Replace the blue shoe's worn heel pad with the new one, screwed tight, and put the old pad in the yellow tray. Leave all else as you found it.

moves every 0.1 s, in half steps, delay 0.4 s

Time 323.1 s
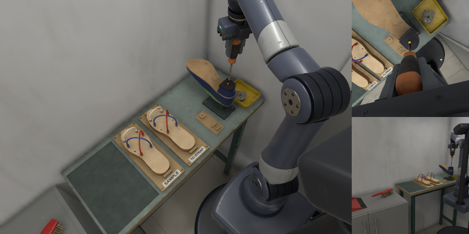C556 R539641402501600500596499528029e561598323

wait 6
R499500502
hold
hold
hold
hold
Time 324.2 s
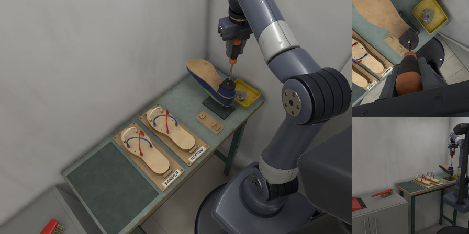C556 R539641402501600500596499528029e561598323

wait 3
R501502498
R501504498
R500504500
R500504500
R503504499
R503504499
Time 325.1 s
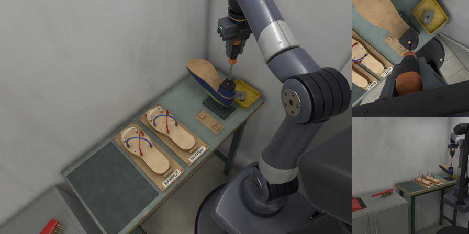C556 R539641403501600500596499528029e561598323

hold
R500504500
hold
hold
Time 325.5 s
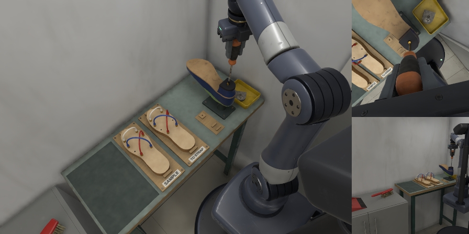C556 R539642402501600500596499528029e561598323

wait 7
R500502500
hold
R502500501
hold
R500498500
R499498497
hold
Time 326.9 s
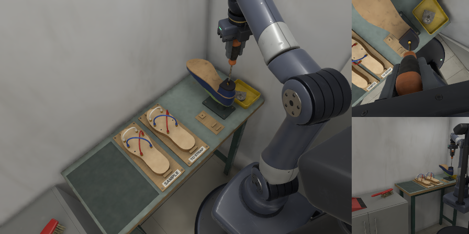C556 R539642402501600500596499528029e561598323

hold
R499498497
hold
hold
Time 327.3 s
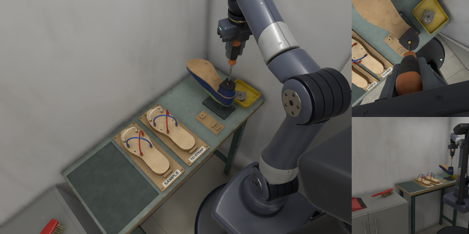C556 R539642402501600500596499528029e561598323

R502500501
hold
R500502500
R500504500
R500504500
